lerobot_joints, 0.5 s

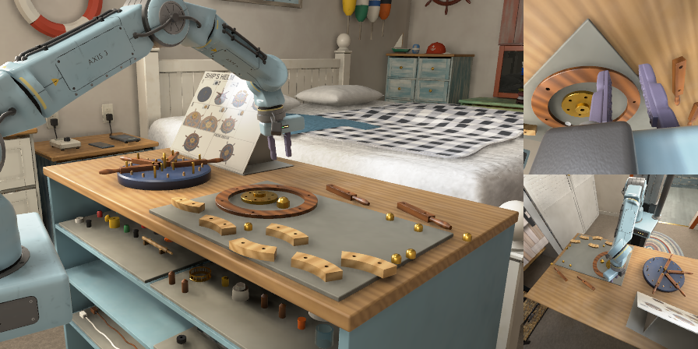R joints -18 57 -2 60 -19 65 -77, 727 188 85, 14 -2 -99, 96 -24 14, 28. Torso joints 506. Base. Camera 95 -767 332, 51 82 -25, 85 -52 1
{"j1.pos": -17.6, "j2.pos": 56.9, "j3.pos": -2.2, "j4.pos": 59.9, "j5.pos": -19.3, "j6.pos": 65.2, "j7.pos": -76.6, "grip.pos": 39, "t1.pos": 505.7, "forward.pos": 0.0, "left.pos": 0.0, "turn_left.pos": 0.0}

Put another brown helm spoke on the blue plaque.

{"j1.pos": -6.4, "j2.pos": 65.0, "j3.pos": 0.5, "j4.pos": 45.4, "j5.pos": -22.2, "j6.pos": 68.3, "j7.pos": -94.5, "grip.pos": 39, "t1.pos": 505.7, "forward.pos": 0.1, "left.pos": 0.0, "turn_left.pos": 0.0}
